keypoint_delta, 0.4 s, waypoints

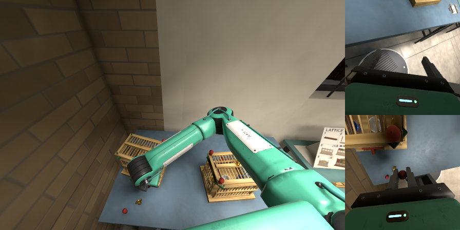R -110 596 209, -1 99 15, 98 4 -18, 21. L -25 724 -27, 60 69 41, 75 -32 -57, 110. Base. Head -10 40. Camera 812, 0 65 76, 100 0 0

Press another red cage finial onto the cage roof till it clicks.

R425455556492495504451495528 B500500500
